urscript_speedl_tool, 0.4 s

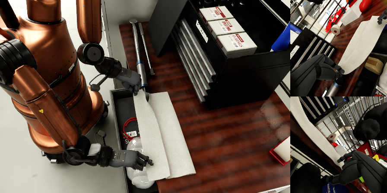R -1 706 249, 59 80 -8, 79 -60 -10, 31, tips 13 10 105, 12 71 106, 5 37 59, -8 33 53. L -31 625 483, 15 99 1, -98 15 9, 0, tips 6 -39 103, 15 -40 104, 5 -38 53, -8 -37 47. Camera 1417, 1 80 60, 100 -1 0

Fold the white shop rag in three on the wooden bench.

speedl(in_tool([0.000, 0.013, 0.012, -0.40, 0.00, 0.00]), a=5) # right
rq_move(170) # right
set_thumb([-0.001, 0.001, -0.002]) # right
set_index([-0.001, 0.005, -0.002]) # right
set_middle([0.000, 0.000, 0.008]) # right
set_ring([0.000, 0.000, 0.005]) # right
speedl(in_tool([0.000, 0.000, 0.000, 0.00, 0.00, 0.00]), a=5) # left
rq_move(255) # left
set_thumb([0.000, 0.000, 0.000]) # left
set_index([0.000, 0.000, 0.000]) # left
set_middle([0.000, 0.000, 0.000]) # left
set_ring([0.000, 0.000, 0.000]) # left
